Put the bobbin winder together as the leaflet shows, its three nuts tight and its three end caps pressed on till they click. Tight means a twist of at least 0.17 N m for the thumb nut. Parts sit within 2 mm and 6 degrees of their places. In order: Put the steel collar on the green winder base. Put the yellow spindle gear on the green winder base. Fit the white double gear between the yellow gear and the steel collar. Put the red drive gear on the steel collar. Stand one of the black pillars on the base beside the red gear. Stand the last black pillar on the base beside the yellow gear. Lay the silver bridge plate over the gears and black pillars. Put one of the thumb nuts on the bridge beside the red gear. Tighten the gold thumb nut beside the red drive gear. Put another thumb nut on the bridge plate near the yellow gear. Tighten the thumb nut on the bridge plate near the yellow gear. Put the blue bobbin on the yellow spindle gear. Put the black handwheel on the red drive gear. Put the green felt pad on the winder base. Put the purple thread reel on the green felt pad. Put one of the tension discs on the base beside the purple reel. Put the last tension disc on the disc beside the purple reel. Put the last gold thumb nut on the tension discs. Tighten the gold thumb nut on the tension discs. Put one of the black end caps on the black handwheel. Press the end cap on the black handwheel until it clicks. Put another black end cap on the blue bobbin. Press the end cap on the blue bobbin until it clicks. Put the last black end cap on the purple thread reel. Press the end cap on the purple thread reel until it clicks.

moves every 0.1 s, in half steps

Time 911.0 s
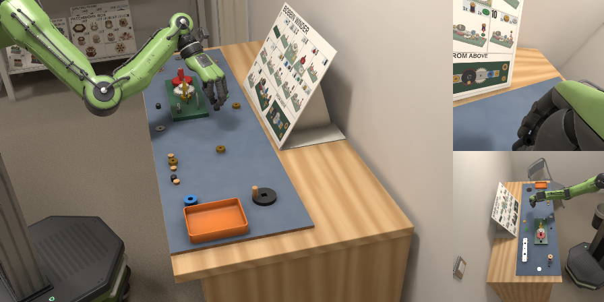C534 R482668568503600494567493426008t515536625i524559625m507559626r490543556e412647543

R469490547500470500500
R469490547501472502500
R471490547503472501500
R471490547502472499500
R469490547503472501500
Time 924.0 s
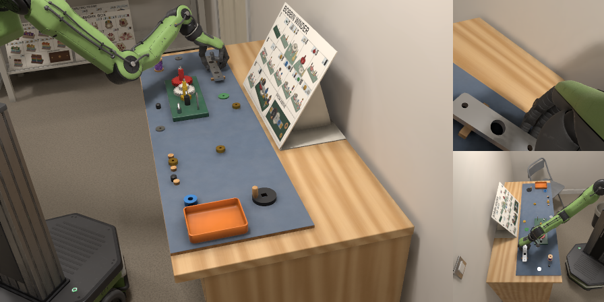C534 R479686669500600500598500520026t515525624i524566625m506566625r490540561e415654602

R485464500500502500500r500500497
R471456498
R443450496500496500500r500501497
R418448494500492500500
R404450492500486500500
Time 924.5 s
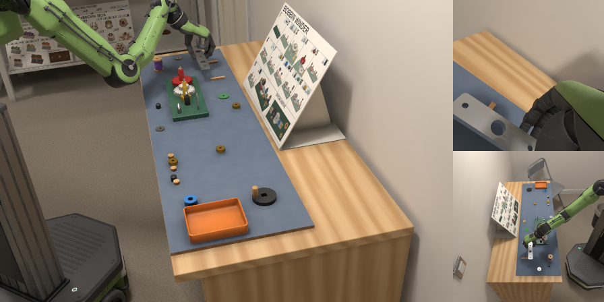C534 R466674667501600500597499523026t515525624i524566625m505566625r490541557e413656600

R399452492500482500500r500501499
R398456494498478501500
R401458495499476503500
R417466497499478503500r500502499
R439474497499484503500
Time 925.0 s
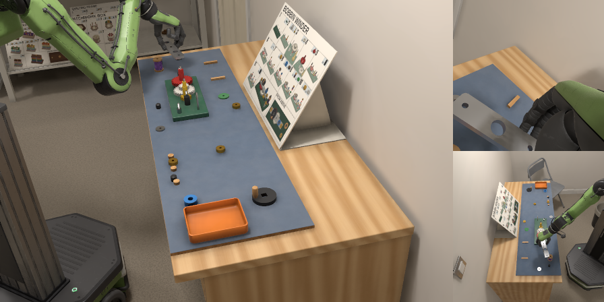C534 R442663665501600500591499541026t515525624i524566625m505566625r490543556e406661599

R467486500499490503500
hold
hold
hold
hold
hold
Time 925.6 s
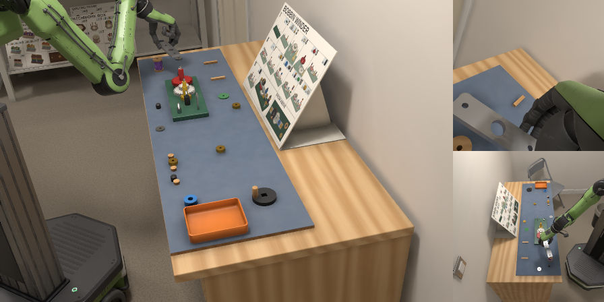C534 R440662665500600500590500543026t515525624i524566625m505566625r490544556e404662600

R498500501
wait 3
B500500496
B500500483
B500500465
R501498497 B500500448
